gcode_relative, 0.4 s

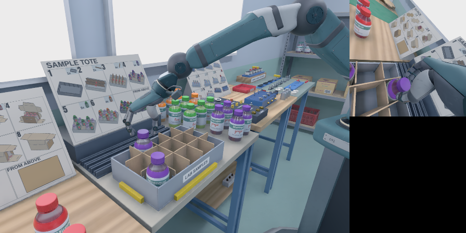R 699 -303 110, 0 0 -100, 90 -45 0, 50, tips 15 14 125, 21 80 126, 4 79 125. Base. Camera 888 293 412, -42 -83 -37, -90 44 3

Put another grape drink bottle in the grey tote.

G91 G1 X-0.5 Y-0.1 Z29.4 A0.0 B0.0 C0.0 S50.4
